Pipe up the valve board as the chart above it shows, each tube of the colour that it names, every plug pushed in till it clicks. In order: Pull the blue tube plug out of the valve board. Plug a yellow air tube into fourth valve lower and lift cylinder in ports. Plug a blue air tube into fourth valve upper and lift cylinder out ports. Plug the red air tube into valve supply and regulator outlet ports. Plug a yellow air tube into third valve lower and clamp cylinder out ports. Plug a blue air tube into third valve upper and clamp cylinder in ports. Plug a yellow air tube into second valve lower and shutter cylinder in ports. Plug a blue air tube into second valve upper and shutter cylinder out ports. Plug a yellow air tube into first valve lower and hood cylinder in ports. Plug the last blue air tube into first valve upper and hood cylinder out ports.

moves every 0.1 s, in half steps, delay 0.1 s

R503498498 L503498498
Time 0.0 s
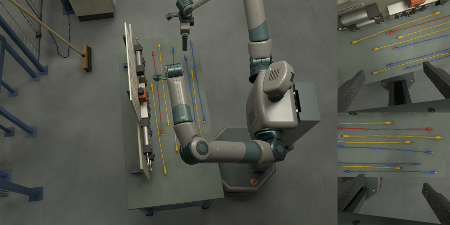C568 R504856503500600500503500600128e583780536 L490848407500600500503500600128e510795326

hold
R504496499 L503498498
R506496501
R507494505501502502500
R509494508501504502500
R511492511501506502500
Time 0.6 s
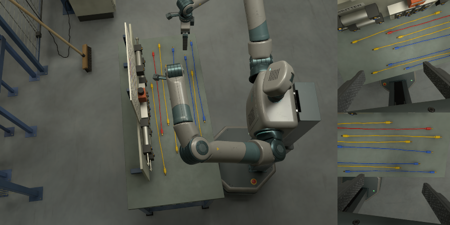C568 R505855504500600500504500600128e583781536 L490848407500600500503500600128e510795326

R516490513500506503500
R518490516500506503500
R522490521500508503500e525504509
R524490524501508502500e526502507
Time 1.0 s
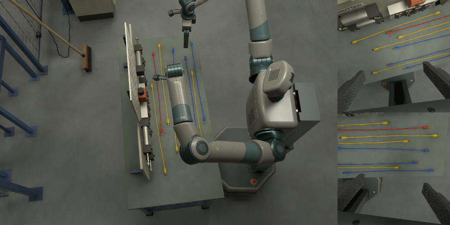C568 R507854506498600500507500600128e587782538 L490848407500600500503500600128e510795326

R525488526500510503500e529504508
R527488527500510503500
R528488529501512504500
R532490531501512504500
